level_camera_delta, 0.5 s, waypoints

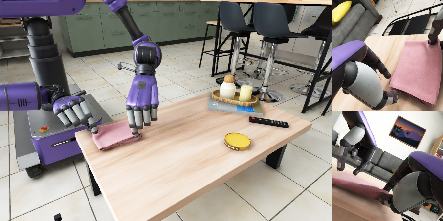R -333 545 809, 58 67 -45, 38 -72 -58, 0, tips 27 69 216, 28 99 218, 12 78 109, -18 75 98, -39 73 89. L -128 538 820, 0 100 1, 9 -1 100, 26, tips 26 -45 217, 27 -119 220, 11 -76 130, -17 -70 116, -38 -69 104. Camera 584, 0 48 88, 100 0 0

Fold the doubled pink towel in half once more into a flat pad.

R500500500500500500501t500512496i502489496m500500500r500501499l501500500 L499509500499499500501t500500500i500500500m500500500r500500500l500500500
